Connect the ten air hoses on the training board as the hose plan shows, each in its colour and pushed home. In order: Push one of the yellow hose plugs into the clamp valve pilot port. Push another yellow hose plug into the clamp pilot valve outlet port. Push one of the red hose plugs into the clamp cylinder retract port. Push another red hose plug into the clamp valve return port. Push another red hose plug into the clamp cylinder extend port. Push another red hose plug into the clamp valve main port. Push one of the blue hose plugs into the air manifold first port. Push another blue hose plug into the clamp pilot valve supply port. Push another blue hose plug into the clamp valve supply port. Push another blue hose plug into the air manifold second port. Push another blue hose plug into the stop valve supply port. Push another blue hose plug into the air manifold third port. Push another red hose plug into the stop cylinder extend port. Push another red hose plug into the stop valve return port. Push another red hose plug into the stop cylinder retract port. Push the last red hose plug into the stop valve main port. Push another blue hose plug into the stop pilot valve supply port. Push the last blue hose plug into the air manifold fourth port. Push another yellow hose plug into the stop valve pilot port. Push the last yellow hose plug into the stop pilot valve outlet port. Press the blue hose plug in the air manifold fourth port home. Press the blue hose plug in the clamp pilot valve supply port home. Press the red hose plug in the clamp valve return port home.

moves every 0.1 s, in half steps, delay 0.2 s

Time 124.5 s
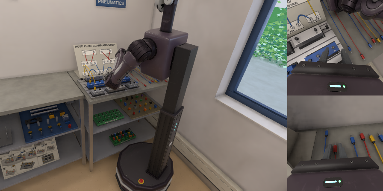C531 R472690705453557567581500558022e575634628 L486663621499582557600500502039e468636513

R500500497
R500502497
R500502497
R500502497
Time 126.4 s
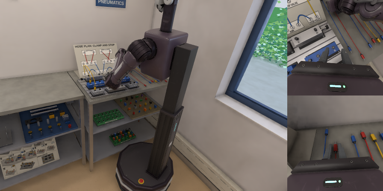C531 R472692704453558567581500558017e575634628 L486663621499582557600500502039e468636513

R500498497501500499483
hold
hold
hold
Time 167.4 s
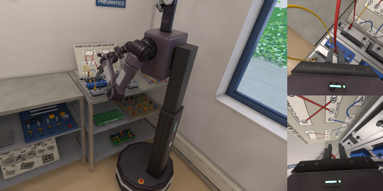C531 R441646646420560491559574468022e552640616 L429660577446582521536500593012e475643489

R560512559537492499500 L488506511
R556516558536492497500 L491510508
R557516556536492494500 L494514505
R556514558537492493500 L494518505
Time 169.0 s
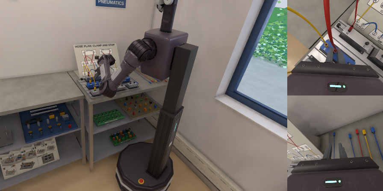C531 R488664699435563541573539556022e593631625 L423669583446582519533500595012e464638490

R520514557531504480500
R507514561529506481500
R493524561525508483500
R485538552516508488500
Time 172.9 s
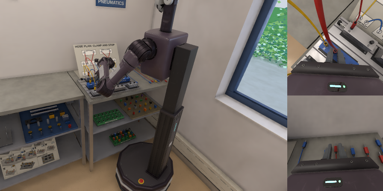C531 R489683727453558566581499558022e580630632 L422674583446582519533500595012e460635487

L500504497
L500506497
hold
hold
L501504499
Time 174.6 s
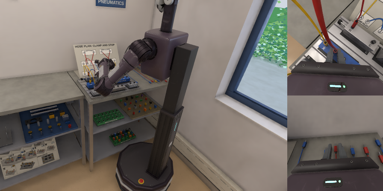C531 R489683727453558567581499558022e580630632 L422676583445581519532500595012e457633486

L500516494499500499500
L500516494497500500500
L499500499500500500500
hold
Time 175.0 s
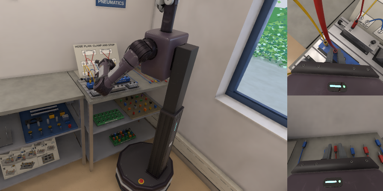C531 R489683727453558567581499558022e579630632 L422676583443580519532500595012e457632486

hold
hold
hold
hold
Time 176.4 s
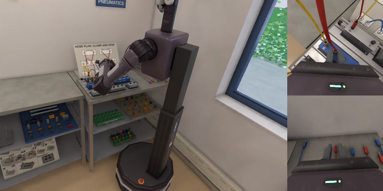C531 R489683727453558567581499558022e579630632 L422676583442579519531500595012e455631485

hold
hold
L499502499500500500500
hold
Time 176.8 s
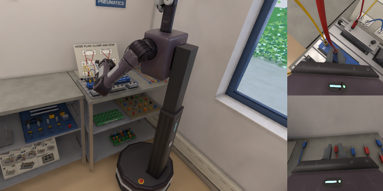C531 R489683727453558566581499558022e580630632 L422676583443580519532500595012e456632485

L500500497
hold
hold
hold
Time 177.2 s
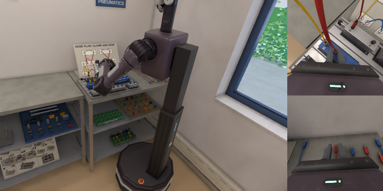C531 R489683727453558566581499558022e580630632 L422676583443580519531500595012e456632485

L500500497500500500514
L500500497500500500507
hold
hold
hold
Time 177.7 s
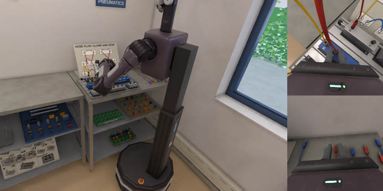C531 R489683727453558567581499558022e580630632 L422677583443580519532500595023e456632485

hold
L501498499
hold
L503498497499502496500
L504498496499502493500
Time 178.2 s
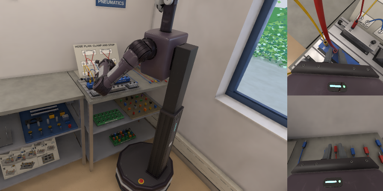C531 R489683727453558567581499558022e580630632 L422677583443580519532500595019e456632485

L506496495500500494500
L503496494500500497500
hold
hold
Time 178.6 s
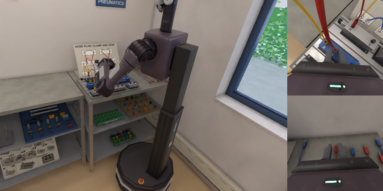C531 R489683727453558566581499558022e580630632 L423676583446582519532499595019e460635486

L500498497500500500481
hold
hold
hold
L500500497
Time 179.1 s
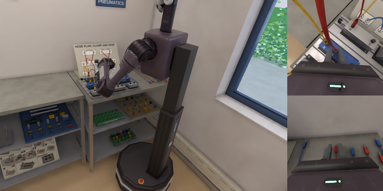C531 R489683727453558567581499558022e580630632 L423676583446582519533500595013e460635486

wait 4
L500502497
L500506497
L500510497
L500514497
L500518497
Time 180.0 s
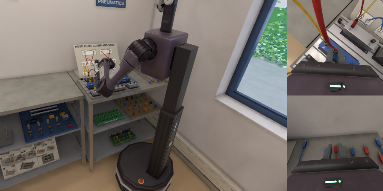C531 R489683727453558567581499558022e580630632 L423676583446582519532500595012e460635486

L500520497
L500518497
L500518497
L500522497
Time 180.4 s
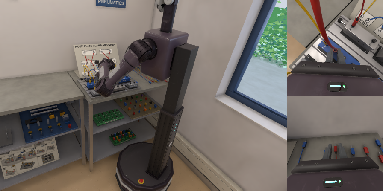C531 R489683727453558567581499558022e580630632 L423677583446582519532499595012e459634486

L503524497
L500500497499500499500
hold
hold
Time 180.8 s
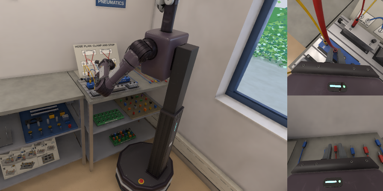C531 R489683727453558567581499558022e579630632 L423677583445581519532499595012e458633486

hold
hold
hold
L503500497
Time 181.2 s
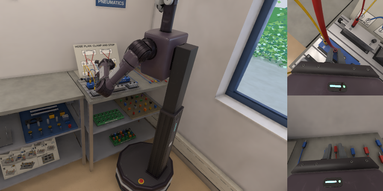C531 R489683727453558566581499558022e580630632 L423677583446582518532500595012e459634486

L503498497501502499500
hold
L503496497
L503494497
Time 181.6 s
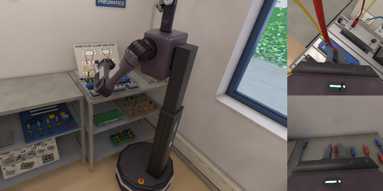C531 R489683727453558566581499558022e580630632 L423677583446582519533499595012e459634486

L502492496
hold
L502490496
L502488496
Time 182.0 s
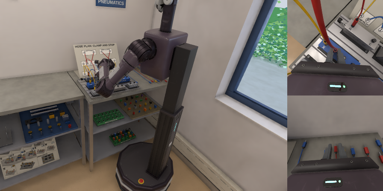C531 R489684727453558566581499558022e580630632 L423677583447582519533499594012e460635485

hold
L503486497
hold
hold
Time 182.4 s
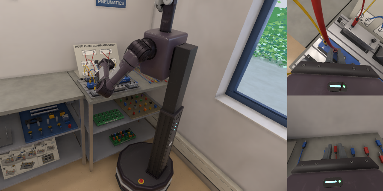C531 R489684727453558566581499558022e580630632 L423677583447583519533499594012e460635485

hold
L502498496500500500500
hold
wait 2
L500498497500500500500
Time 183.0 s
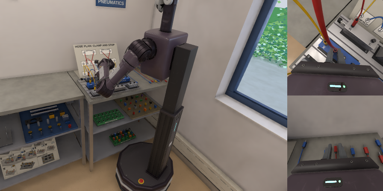C531 R489683727453558567581499558022e580629632 L423677583447582519533499594012e460635485

hold
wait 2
L500498497500500500514
L500498497500500500510
hold
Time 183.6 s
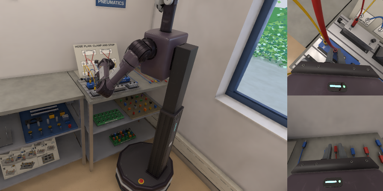C531 R489683727453558567581499558022e580630632 L423677583447583519533499594012e460635486

hold
hold
hold
hold
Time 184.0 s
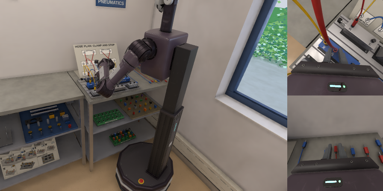C531 R489683727453558566581499558022e580630632 L423677583447583519533499594022e460635486

L507484496500498500500
L516466494
L526452493
L530444491501502501500
L538446503501510504500
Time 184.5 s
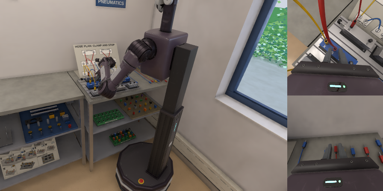C531 R489683727453558566581499558022e580630632 L425672582447583519532499595022e463637487

L549456521501522504500
L555468536504530504500
L559476549504534504518
L559480552504536504500
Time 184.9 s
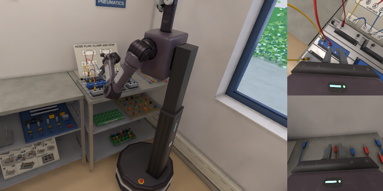C531 R489683727453558567581499558022e580630632 L435661585448581526543499590022e471642489

R500498497500500500497 L559484549503536503500
R500498497 L560488545501536501500
R500500500 L563492545503536500500
R499500501500500500507 L563496545501536499500e500498533
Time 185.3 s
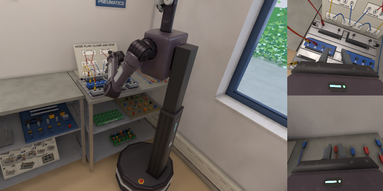C531 R489683727453558566581499558022e580630632 L448657597455579541566499575040e470641493

R496502501 L562500544500536497500
R494502503501500501500 L562504541499536499500
R497504503 L562506538499536499500
R500504500 L562506535499536499500
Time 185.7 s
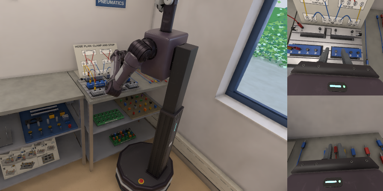C531 R488684728453558566581499558019e578630633 L461657607468579552584498554040e471641499

R500504500 L562508532497536500500
R500506500 L559506532497536500500
R500506500 L554504532497534500500e500490541
R500506500 L543504526496530501500
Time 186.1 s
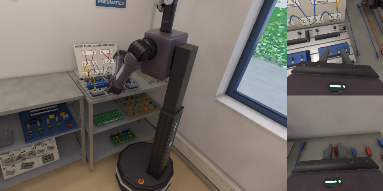C531 R488686729452557567581500558019e577630633 L475659615484580557596499529040e473641505

R500508497 L532502517496526501500
R502508496 L525498510499520501500
R502506496 L521498505500514500500
L511498500500508500500
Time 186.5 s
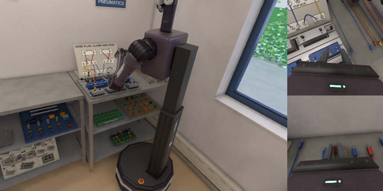C531 R487689729452557567581500558019e576630633 L484660621496582557600500508040e473639513

R500498497 L503498497
hold
hold
hold
R500502497
